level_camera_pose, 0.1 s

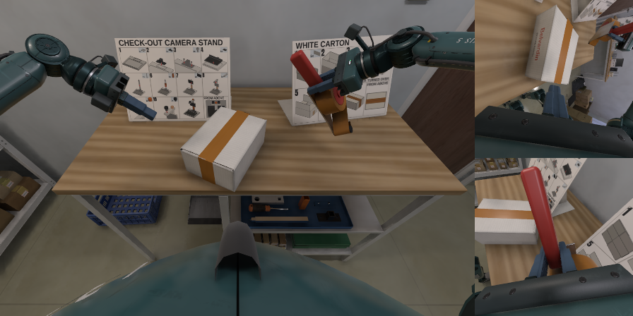R 220 285 535, -65 63 42, 33 -27 91, 22. L -220 296 415, 74 67 0, 63 -70 -32, 0. Base. Head 0 48. Camera 1357, 0 74 67, 100 0 0
R555571384435563542533473591022 L445574354574567500563430468000 B500500500 E500500

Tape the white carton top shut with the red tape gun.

R555571384436564542533473591000
